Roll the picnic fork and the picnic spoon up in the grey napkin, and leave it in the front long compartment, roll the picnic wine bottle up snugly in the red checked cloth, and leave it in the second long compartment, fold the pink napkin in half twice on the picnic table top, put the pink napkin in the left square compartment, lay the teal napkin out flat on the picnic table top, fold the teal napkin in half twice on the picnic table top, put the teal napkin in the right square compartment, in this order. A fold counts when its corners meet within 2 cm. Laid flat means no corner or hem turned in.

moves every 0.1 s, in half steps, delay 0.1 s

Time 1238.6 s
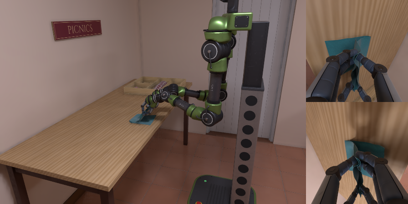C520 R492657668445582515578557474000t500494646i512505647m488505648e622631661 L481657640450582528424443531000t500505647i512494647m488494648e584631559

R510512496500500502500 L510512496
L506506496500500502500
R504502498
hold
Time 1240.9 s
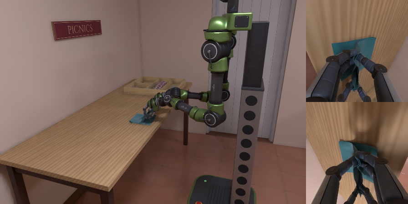C520 R495662667443581515577558474000t500494646i512505647m488505648e626631661 L484662638449581529425442531000t500505647i512494647m488494648e588631555

R512518496500500502500 L514518494
R512516496 L514520494
R512518496498500502500 L514518494
R512516498 L512516496
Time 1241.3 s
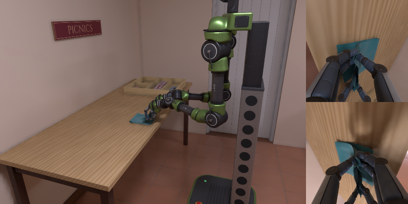C520 R497665666443581515576559474000t500494646i512505647m488505648e628631662 L486665637448581528425441530000t500505647i512494647m488494648e589631554

R510514498 L510512498
hold
hold
hold
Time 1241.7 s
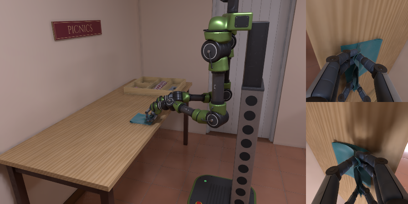C520 R498668666442580514576559474000t500494646i512505647m488505648e629631662 L488667637448581528425441530000t500505647i512494647m488494648e589631553

L502500498
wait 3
Rt500515492i500490495m500487493 Lt500484491i500512494m500513493
Rt500503496i500501498m500498497 Lt500497496i500501498m500502497
Rt500487499i500514500m500513499 Lt500513498i500488499m500488498
Rt500481499i500519500m500518499 Lt500520499i500482499m500482499
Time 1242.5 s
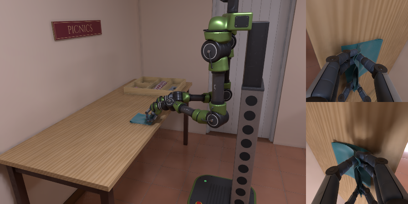C520 R498668666442580514576559474000t500493645i512506646m488506647e629631662 L488667637448581528425441530000t500506646i512493647m488493647e590631553

Rt500480501i500519501m500520500 Lt500521500i500481500m500481500
Rt500489500i500510500m500512500 Lt500512500i500489500m500489500
Rt500496500i500504500m500505500 Lt500504500m500496500
hold
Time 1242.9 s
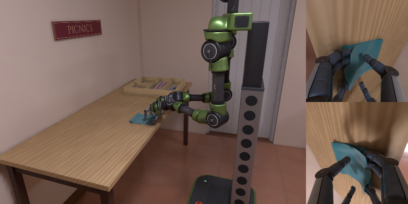C520 R498668666442580514576559474033t500474645i512524646m488524647e629631662 L488667637448581528425441530033t500526645i512475646m488476646e590631553

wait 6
R504498498 L504498500498500502500
L506498500
R508498496 L508496498
R510498496 L510496498
